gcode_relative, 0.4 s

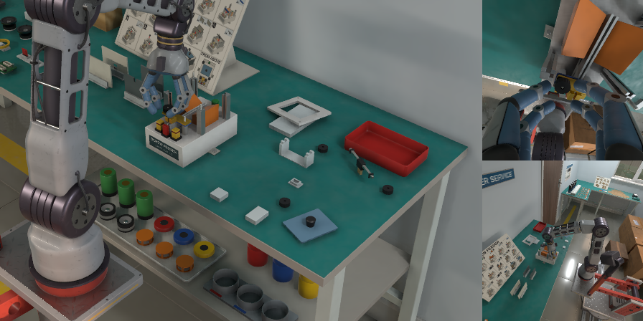R 680 56 117, -24 -9 -97, 34 -94 0, 34, tips 19 -25 146, 18 25 146, -18 20 146, -18 -21 146. Base. Camera -389 -1053 1100, 62 51 -59, 64 -76 2

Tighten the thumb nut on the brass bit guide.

G91 G1 X0.2 Y0.3 Z5.1 A0.0 B0.0 C0.0 S36.3
M100 (index) 0.0 0.1 1.7
